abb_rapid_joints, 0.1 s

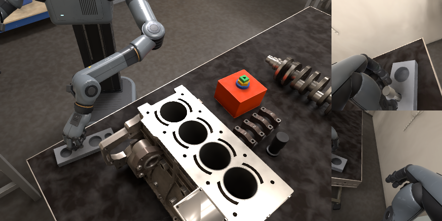R joints 28 55 -10 129 47 -98 44, 543 -251 947, 0 0 -100, 100 0 0, 96, tips 17 -13 122, 29 106 123, 6 107 125, -18 107 121. L joints 63 36 -66 83 54 -53 32, 686 18 771, 0 1 -100, -85 52 1, 30, tips 17 -23 123, 26 -71 125, 6 -70 124, -13 -40 67. Torso joints 522. Camera 1214 274 1568, -63 8 -77, 10 100 3
T_ROB_R: MoveAbsJ [27.9,54.8,-10.2,129.1,47.3,-98.4,43.9], vmax, fine, tool0;
T_ROB_R: g_MoveTo 96.0;
T_ROB_R: Set_thumb [16.8,-12.7,121.9];
T_ROB_R: Set_index [29.1,106.0,123.5];
T_ROB_R: Set_middle [5.6,107.0,124.6];
T_ROB_R: Set_ring [-18.0,106.8,121.1];
T_ROB_L: MoveAbsJ [62.9,36.2,-66.2,82.7,53.5,-52.9,31.6], vmax, fine, tool0;
T_ROB_L: g_MoveTo 30.4;
T_ROB_L: Set_thumb [16.9,-23.4,123.3];
T_ROB_L: Set_index [25.7,-70.6,124.8];
T_ROB_L: Set_middle [5.6,-70.0,124.0];
T_ROB_L: Set_ring [-13.1,-39.8,66.7];
Set_torso [521.9];

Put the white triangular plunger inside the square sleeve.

T_ROB_L: MoveAbsJ [62.7,36.3,-66.2,82.9,53.3,-52.8,31.7], vmax, fine, tool0;
T_ROB_L: g_MoveTo 30.9;
T_ROB_L: Set_thumb [17.1,-23.4,123.5];
T_ROB_L: Set_index [25.8,-70.7,125.0];
T_ROB_L: Set_middle [5.6,-71.1,124.2];
T_ROB_L: Set_ring [-13.1,-40.6,66.8];
